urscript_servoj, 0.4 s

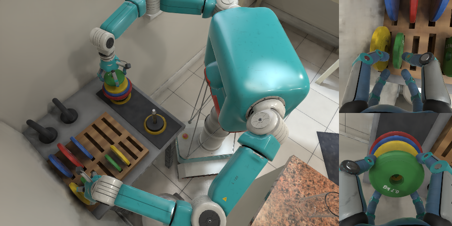R joints 90 35 -75 71 93 -88 37, 555 -119 906, 2 0 -100, 95 30 2, 86, tips 0 -49 123, 52 0 123, 0 50 123, -47 0 123. L joints 53 56 -39 77 -110 64 -65, 642 353 859, 50 -21 -84, -5 -97 22, 34, tips 0 24 123, 24 0 123, 0 -23 123, -24 0 123. Torso joints 378. Base. Camera 382 499 1670, -7 -47 -88, -99 11 2
servoj([1.5785, 0.6045, -1.3133, 1.2429, 1.6175, -1.5333, 0.6458]) # right
rq_move(82) # right
set_thumb([0.000, -0.049, 0.123]) # right
set_index([0.052, 0.000, 0.123]) # right
set_middle([0.000, 0.050, 0.123]) # right
set_ring([-0.047, 0.000, 0.123]) # right
servoj([0.9265, 0.9701, -0.6740, 1.3518, -1.9268, 1.1194, -1.1300]) # left
rq_move(186) # left
set_thumb([0.000, 0.024, 0.123]) # left
set_index([0.024, 0.000, 0.123]) # left
set_middle([0.000, -0.023, 0.123]) # left
set_ring([-0.024, 0.000, 0.123]) # left
set_torso([0.378])
set_base([0.000, 0.000, 0.0000])

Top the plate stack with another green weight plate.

servoj([1.5820, 0.6060, -1.3102, 1.2433, 1.6196, -1.5373, 0.6464]) # right
rq_move(112) # right
set_thumb([0.000, -0.022, 0.118]) # right
set_index([0.010, 0.000, 0.112]) # right
set_middle([-0.003, 0.010, 0.112]) # right
set_ring([-0.007, 0.000, 0.110]) # right
servoj([0.9283, 0.9629, -0.6766, 1.3403, -1.9288, 1.1144, -1.1352]) # left
rq_move(187) # left
set_middle([0.000, -0.024, 0.123]) # left
set_base([0.000, 0.000, 0.0002])
